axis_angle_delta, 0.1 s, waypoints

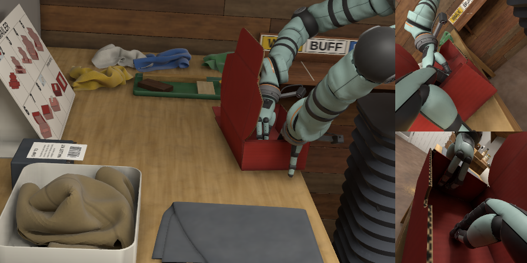R 412 -11 15, -5 21 -98, 42 89 17, 0, tips 12 41 102, 18 38 104, 6 41 104. L 372 99 27, 3 -17 -98, -18 97 -18, 51, tips 7 16 101, 19 -47 105, 2 -48 102. Base. Camera 615 1386 645, -2 -92 -40, -100 -1 7

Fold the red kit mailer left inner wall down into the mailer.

right position: 0.0 -0.2 -0.7; rotation: -0.78 0.58 -0.23 0.8; thumb: 0.4 2.1 -1.2; index: -0.2 -1.6 -0.9; middle: -0.2 -1.0 -0.5
left position: 0.0 0.3 -0.6; rotation: -0.29 0.51 0.81 0.4; gripper: 3.7; thumb: 0.0 0.0 0.0; index: 0.0 0.5 -0.2; middle: 0.0 0.6 0.0
base: 0.0 0.0 0.0
